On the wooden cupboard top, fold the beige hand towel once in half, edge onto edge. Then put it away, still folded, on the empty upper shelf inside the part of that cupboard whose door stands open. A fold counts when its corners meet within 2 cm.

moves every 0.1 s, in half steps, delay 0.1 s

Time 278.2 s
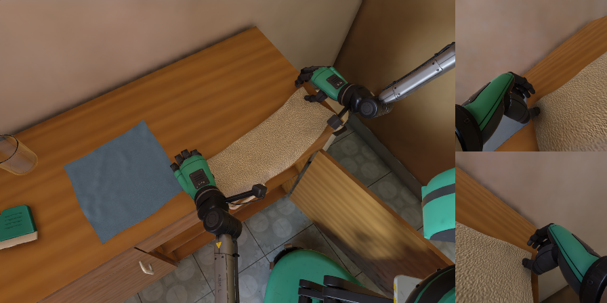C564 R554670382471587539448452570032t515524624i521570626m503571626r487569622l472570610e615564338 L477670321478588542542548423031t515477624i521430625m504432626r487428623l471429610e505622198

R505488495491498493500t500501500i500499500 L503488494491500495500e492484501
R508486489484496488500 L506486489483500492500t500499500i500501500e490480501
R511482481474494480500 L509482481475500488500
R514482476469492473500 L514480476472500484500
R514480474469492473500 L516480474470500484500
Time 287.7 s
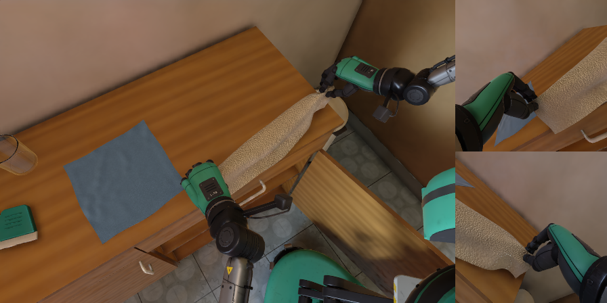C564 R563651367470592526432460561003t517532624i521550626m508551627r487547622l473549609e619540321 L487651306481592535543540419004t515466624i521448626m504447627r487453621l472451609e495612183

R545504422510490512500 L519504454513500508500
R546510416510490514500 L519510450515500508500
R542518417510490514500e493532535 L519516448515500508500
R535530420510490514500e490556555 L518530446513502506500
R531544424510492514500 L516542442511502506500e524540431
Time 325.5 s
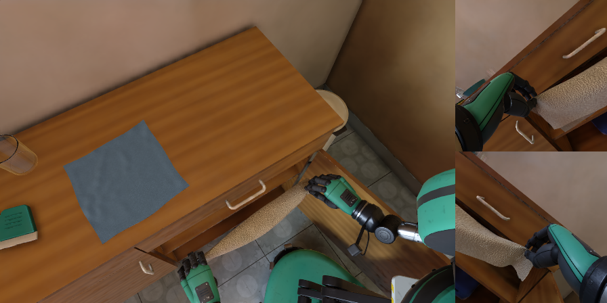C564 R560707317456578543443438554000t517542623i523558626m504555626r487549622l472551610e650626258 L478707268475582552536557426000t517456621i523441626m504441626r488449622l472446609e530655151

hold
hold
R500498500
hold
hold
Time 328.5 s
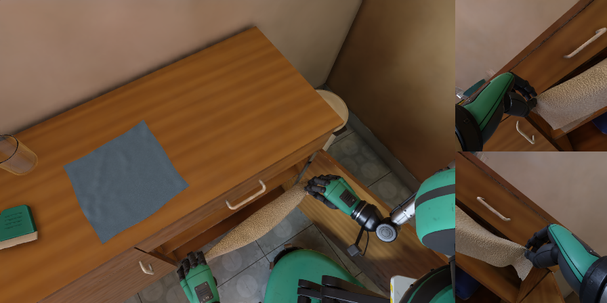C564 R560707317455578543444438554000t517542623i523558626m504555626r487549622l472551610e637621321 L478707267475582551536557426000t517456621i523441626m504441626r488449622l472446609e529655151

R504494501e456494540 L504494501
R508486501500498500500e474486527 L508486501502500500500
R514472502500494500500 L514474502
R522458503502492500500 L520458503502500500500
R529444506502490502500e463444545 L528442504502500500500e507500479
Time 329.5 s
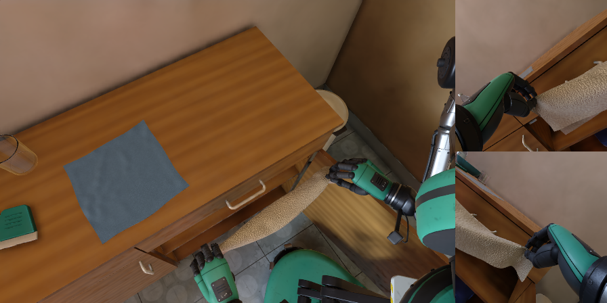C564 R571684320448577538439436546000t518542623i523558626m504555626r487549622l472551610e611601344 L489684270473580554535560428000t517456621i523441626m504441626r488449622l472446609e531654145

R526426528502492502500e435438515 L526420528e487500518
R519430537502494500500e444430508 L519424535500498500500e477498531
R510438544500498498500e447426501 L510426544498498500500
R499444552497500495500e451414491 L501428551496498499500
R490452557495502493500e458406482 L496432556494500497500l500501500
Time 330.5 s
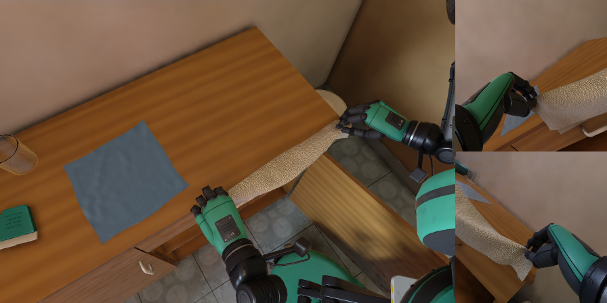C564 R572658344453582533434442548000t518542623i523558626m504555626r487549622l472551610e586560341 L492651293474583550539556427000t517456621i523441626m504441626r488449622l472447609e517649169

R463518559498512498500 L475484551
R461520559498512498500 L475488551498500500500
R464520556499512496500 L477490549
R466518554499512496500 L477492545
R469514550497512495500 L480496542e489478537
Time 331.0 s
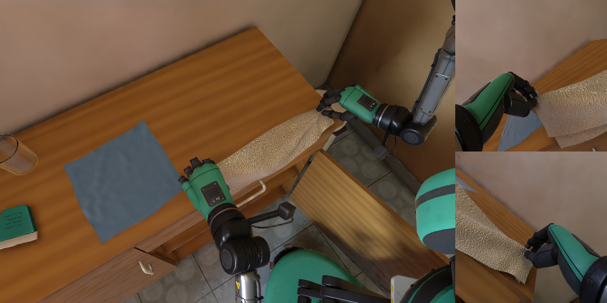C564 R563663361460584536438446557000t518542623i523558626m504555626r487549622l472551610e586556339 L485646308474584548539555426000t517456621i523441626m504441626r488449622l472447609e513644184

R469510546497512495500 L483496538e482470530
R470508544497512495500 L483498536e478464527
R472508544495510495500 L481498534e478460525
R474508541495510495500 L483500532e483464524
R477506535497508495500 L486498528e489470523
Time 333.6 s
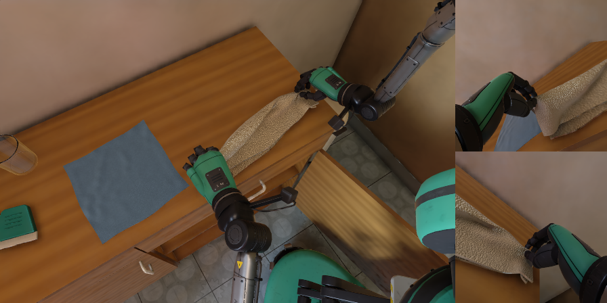C564 R552668379470588536444453569000t517541623i523558626m504555626r487549622l472551610e585555338 L487647314475584548540554426000t517456621i523441626m504441626r488449622l472447609e503629188

hold
hold
L500498500
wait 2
R502496498
R507494495 L501498496
R512488490502498500500 L501498494
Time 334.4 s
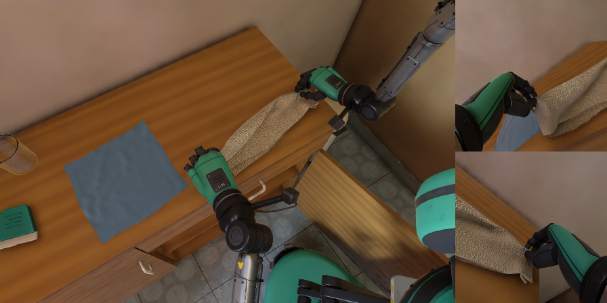C564 R552667379470588536444453569000t517541623i523558626m504555626r487549622l472551610e585555338 L488647313475584548540554426000t517456621i523441626m504441626r488449622l472447609e502629187

R514484484 L501498492
R517480480500496500500 L503496492
R519478480500496500500 L503496492
R519478480502496502500 L503496492
R517480480 L501496492500498500500
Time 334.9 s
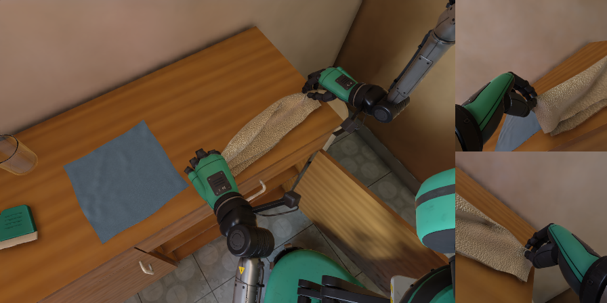C564 R556663375469588536443452567000t517541623i523558626m504555626r487549622l472551610e585551336 L488646312475584548540554426000t517456621i523441626m504441626r488449622l472447609e502630186

R519480480502498500500e490486488 L501496490
R519480480502496500500 L501496490
R517480480 L501496492
R514480484500496502500 L501496494
R512486488 L503496494
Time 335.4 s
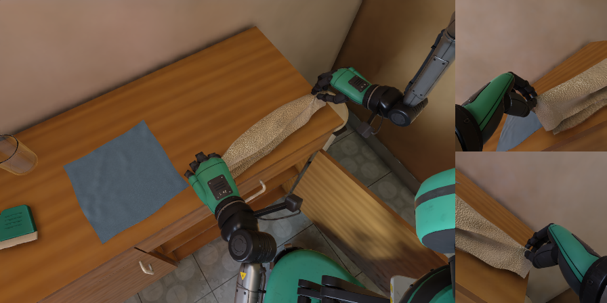C564 R560657369467587537441451564000t517541623i523558626m504555626r487549622l472551610e583547333 L488645309474584548540554426000t517456621i523441626m504441626r488449622l472447609e502630184

R509492491
hold
hold
hold
hold
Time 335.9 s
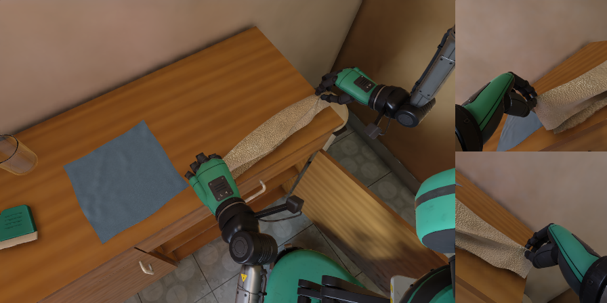C564 R562656368466587536441451564000t517541623i523558626m504555626r487549622l472551610e583546331 L489645309474584548540554426000t517456621i523441626m504441626r488449622l472447609e502630183

hold
R500498500502500500500
R502500500 L500502500
R502504502 L502506502
R501508508 L501512504
R500512514500502500500 L503518510502502502500
R497514518500504500500 L498520516
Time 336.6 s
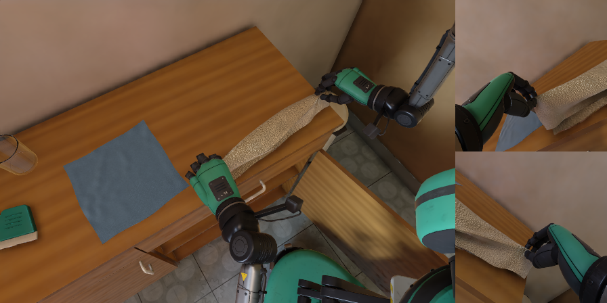C564 R562657369466587537441450563000t517541623i523558626m504555626r487549622l472551610e584547332 L489647310474584548540554426000t517456621i523441626m504441626r488449622l472447609e502631184

R493516521500504500500 L493518519
R488514525500504500500 L489516523
R484512526500504500500 L484516526
R482510526500504500500 L484514526e503490525
R485510522500504500500 L483514524500500500500e499482524
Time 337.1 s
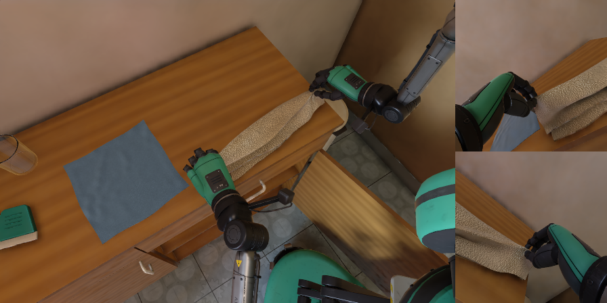C564 R559661375467587538443450566000t517541623i523558626m504555626r487549622l472551610e585550335 L486652316474584548539555426000t517456621i523441626m504441626r488449622l472447609e504632188

R485508522500504500500 L483514524e497476524
R487508520500504498500 L485518524498500500500e494474525
R487508520 L485518522e494472525
R487508518498502500500 L485516522e499478524
R488506514498504500500 L485512518e503486521
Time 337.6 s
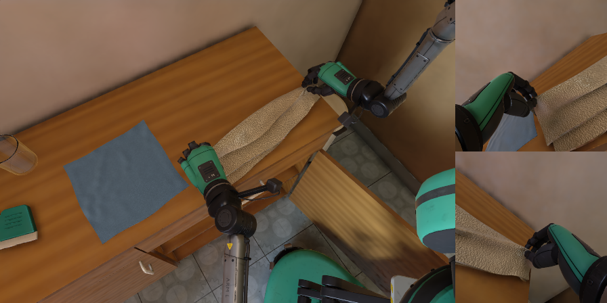C564 R556664381469587539445451567000t517541623i523558626m504555626r487549622l472551610e586553337 L482656322474584547539554425000t517456621i523441626m504441626r488449622l472447609e503626195

R493504509 L492510511500500498500e504496515
R497500506 L495504505e503500508
R500500502
R500500500
hold
hold
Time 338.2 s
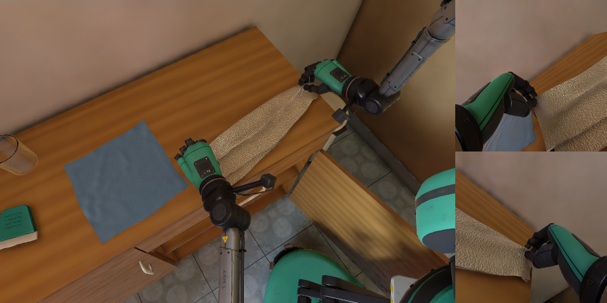C564 R554665383470587538446451569000t517541623i523558626m504555626r487549622l472551610e586554337 L480658325475584548540554426000t517456621i523441626m504441626r488449622l472447609e504624198

hold
R503492496 L501496496
R503484492500498500500 L503490494
R506472489500496500500 L506480489
R510462485502494500500e487468478 L508474485
R513452480502492500500e486460470 L509466479500500502500
R514446476502492502500e489456464 L511460477
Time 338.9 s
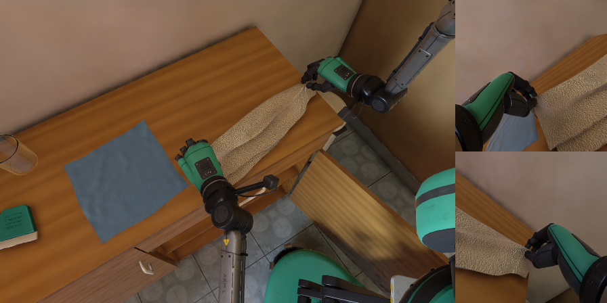C564 R555659381469587538444451567000t517541623i523558626m504555626r487549622l472551610e585549334 L481655322475584548540554426000t517456621i523441626m504441626r488449622l472447609e502623196

R514442474501490504500 L512456473
R516442472503486506500 L516456472
R518444470507482507500 L517454468
R520448471509478509500 L517456466
R518456472509478511500 L517460468500500500500
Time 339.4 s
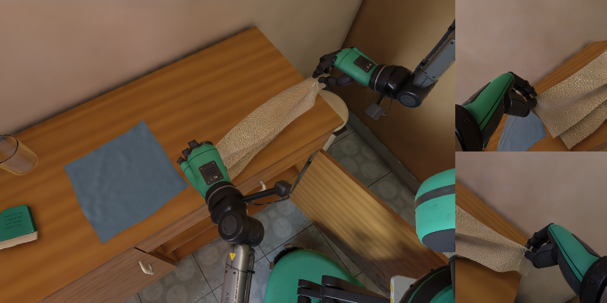C564 R559645374462584537439446559000t517542623i523558626m504555626r487549622l472551610e583538325 L485644315474584548539554426000t517456621i523441626m504441626r488449622l472447609e498620189

R515466476507480511500 L514464474e487484478
R510476483505486507500e525494493 L511474479e490484484
R508484489503490505500e540492491 L508484487
R505490495e531496494
R502496498 L502496498
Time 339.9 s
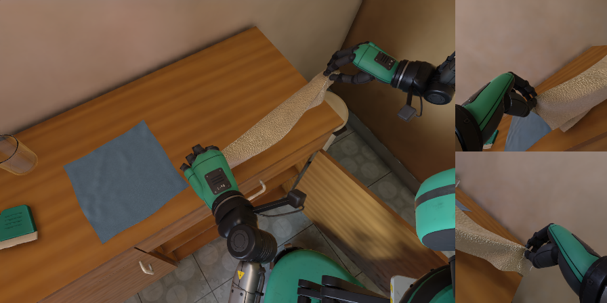C564 R562636368450579535435439546000t518542623i523558626m504554626r487549622l472551610e589536322 L488636309474584548539554426000t517456621i523441626m504441626r488449622l472447609e495617183

hold
hold
hold
hold
hold
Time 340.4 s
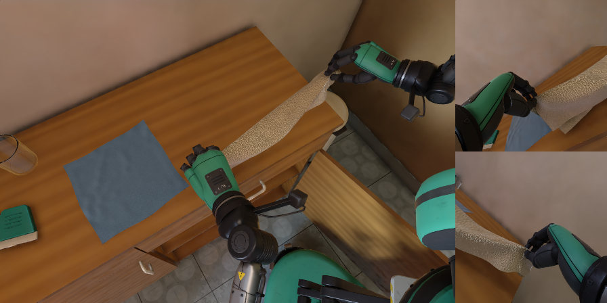C564 R562636368450579535435439545000t518542623i523558626m504554626r487549622l472551610e590535322 L488635309474584548539554426000t517456621i523441626m504441626r488449622l472447609e495617183

hold
hold
hold
hold
hold
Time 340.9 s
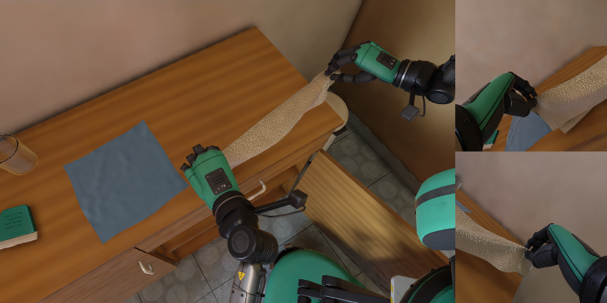C564 R562636368450579535435439545000t518542623i523558626m504554626r487549622l472551610e590535322 L488635309474584548539554426000t517456621i523441626m504441626r488449622l472447609e495617183

hold
hold
R500500500 L500504500
R500502500 L500508500
R500504500 L500514500
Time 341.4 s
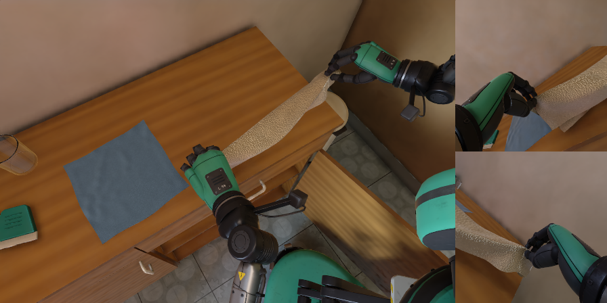C564 R562636368450579535435439545000t518542623i523558626m504554626r487549622l472551610e590535322 L488636309474584548539554426000t517456621i523441626m504441626r488449622l472447609e495617183

R500504500502502502500 L500518500
R500504500 L502520498
R502506498500502500500 L504518499502498498500
R504506499 L506518499
R506506499498502498500 L508518499500500500500
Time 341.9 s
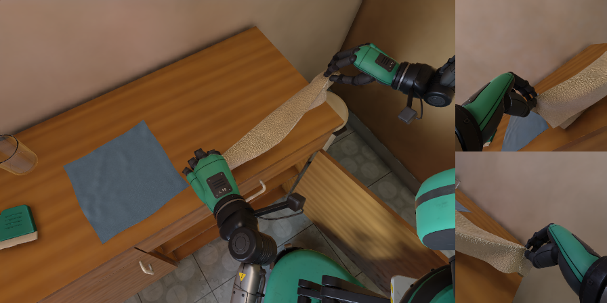C564 R562637368450579536436438546000t518542623i523558626m504554626r487549622l472551610e591537323 L488640309474584548540554426000t517456621i523441626m504441626r488449622l472447609e496620183

R508506499 L510518497
R508504499 L510516497
R506504499500502500500 L508514497
L506510499
hold
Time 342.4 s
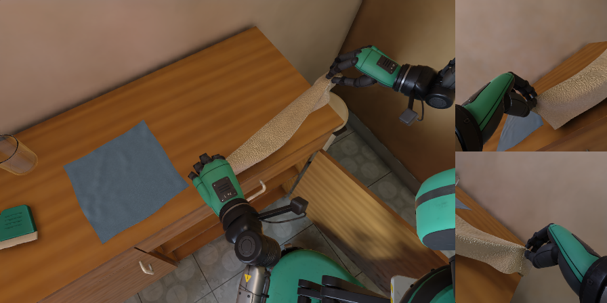C564 R564639368451579536436439547000t518542623i523558626m504554626r487549622l472551610e592537324 L491645308474584548540554426000t517456621i523441626m504441626r488449622l472447609e498623183

R500500500
L500500500
hold
hold
hold
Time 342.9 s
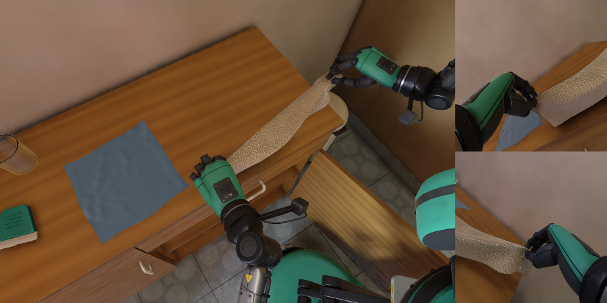C564 R564639368451579536436439547000t518542623i523558626m504554626r487549622l472551610e592538324 L491646308474584548540554426000t517456621i523441626m504441626r488449622l472447609e498624183

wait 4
R499504504498502498500 L500504500
R497508510499504496500 L499510504
R492512515497506495500 L496512512
R487514520497506495500 L492510517
R485514524496506497500 L487508520e502494516
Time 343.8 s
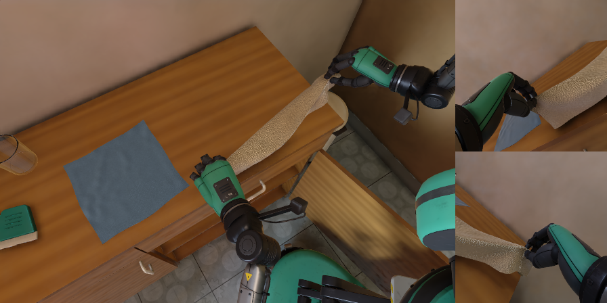C564 R563641370454581536436441550000t518542623i523558626m504554626r487549622l472551610e591538324 L491647310474584548540554426000t517456621i523441626m504441626r488449622l472447609e499625184

R482514526498506498500 L487506522e501492520
R482514526498506498500 L486504524
R482514526499508496500 L485506522
R483514524499508496500 L487506522
R483516522498506498500 L487508520
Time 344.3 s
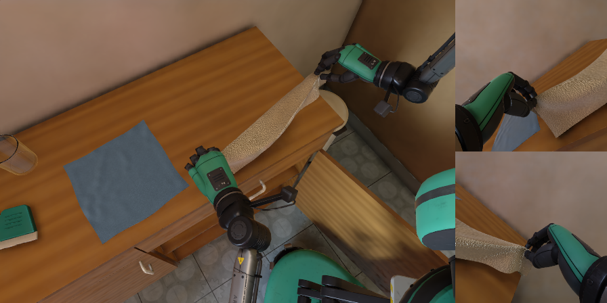C564 R559645377458583537438444555000t518542623i523558626m504555626r487549622l472551610e591540327 L487649316474584548540554426000t517456621i523441626m504441626r488449622l472447609e500623189

R485518522498506498500 L487510520
R485520522496506497500 L485512520
R485518522497506495500 L487512520
R485518520 L487512518
R489514519498504498500e490512511 L492510515
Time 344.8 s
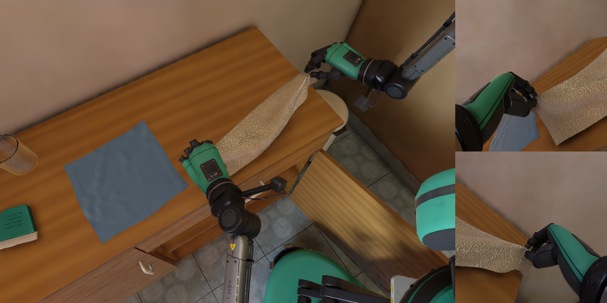C564 R555650383462585537440448560000t517542623i523558626m504555626r487549622l472551610e591543330 L484652321474584548540554426000t517456621i523441626m504441626r488449622l472447609e502623194

R492510513 L492506511
R495504505 L497502506
R498500500500502498500
hold
hold
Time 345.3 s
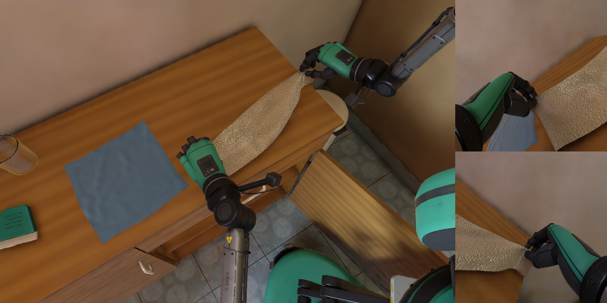C564 R553653386464586537440449562000t517542623i523558626m504555626r487549622l472551610e590545331 L482654324474584548540554426000t517456621i523441626m504441626r488449622l472447609e503623197

hold
R502500500
hold
R500502502 L498502502
R495506505 L495506505
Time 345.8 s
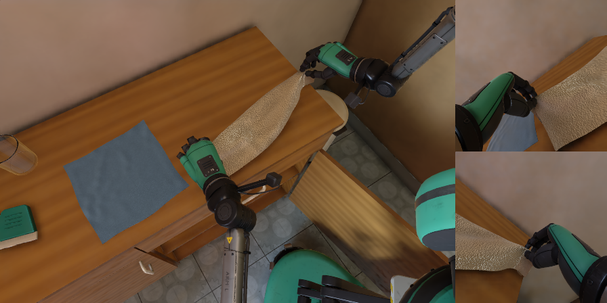C564 R553653386465586537440449562000t517542623i523558626m504555626r487549622l472551610e589545331 L482654324474584548540554426000t517456621i523441626m504441626r488449622l472447609e503623197

R492514511500502500500 L492510511
R488520516 L490516517
R485522520498502500500 L489520521498500500500
R487524522498504500500 L487522520
R487524520 L487520518
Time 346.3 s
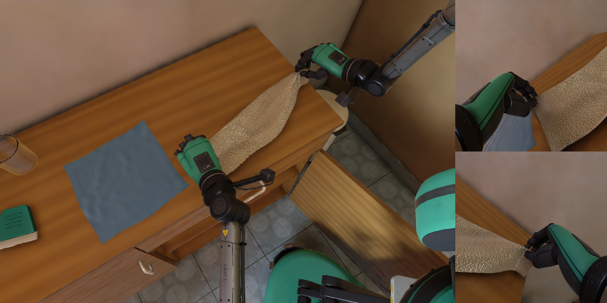C564 R550658390466586537441450563000t517542623i523558626m504555626r487549622l472551610e590549334 L479658328475585547540553425000t517456621i523441626m504441626r488449622l472447609e505624201

R487524518500502500500 L490522517
R485524518498502500500 L490522515498500498500
R487526518498504498500 L490522513
R488526516 L492520513498500500500
R492524513 L493522509
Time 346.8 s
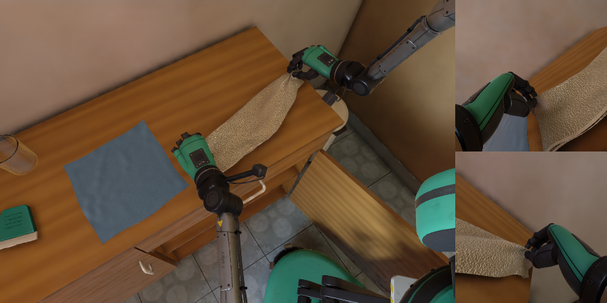C564 R547665395467587537442451565000t517542623i523558626m504555626r487549622l472551610e591556339 L476664332476585546541552425000t517456621i523441626m504441626r488449622l472447609e509623207

R497522508498502500500 L495520507498500500500
R502520500 L495520505
R503516496498500498500 L497516504498500500500
R503514494 L497514504
R501508496 L500508502
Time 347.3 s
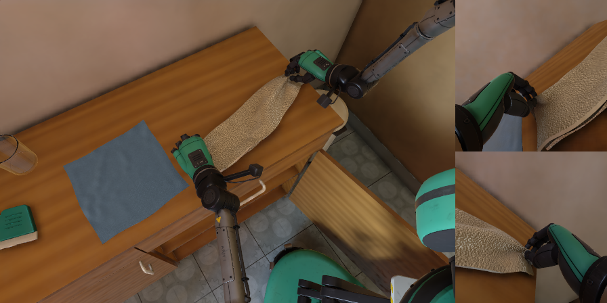C564 R546670396468588536442452566000t517541623i523558626m504555626r487549622l472551610e592561341 L475670334476586545540551424000t517456621i523441626m504441626r488449622l472447609e513623212

R500504498 L500504500
hold
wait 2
R500500500498500500500t501523489i497483493m501493496r500502500l500502500 L500500500498500498500t501480490i497516493m501509495r500498500l500498501
Rt499506496i498496497m501504498r500507500l499508501 Lt499497498i498504497m500499498r499489501l498490501
R498498500498500498500t498485501i499511499m500514499r500517500l499520501 L500496502t498517502i499490499m500489499r500484501l499481501
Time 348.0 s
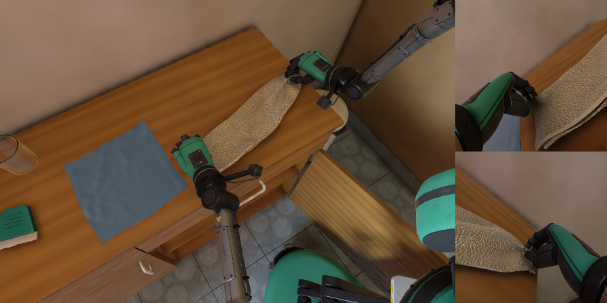C564 R547671395469588535442453566000t517541623i522558626m504555626r487549622l472551610e592562342 L475671334476587544541550424000t517456621i522441626m504441626r488449622l472447609e514623213

R498498502t498477502i500515499m500518500r500520500l501523499 L500496502498502498500t498525503i500485500m500488499r500482500l501484500
R498494502t499476502i500516500m500516501 L500494500t499526503i500484500m500487500r501489499l501489499
R500494502t499481500i500508500m500508500r500509499 L500492500498500500500t500513501i500492500m500493500r500492499l501492499e494486501
R500494502t500486500m500502500r500506500 L500492500t500504500i500498500
R500494502498500498500i500499500r500504500 L500494502498500500500i500501500r500497500
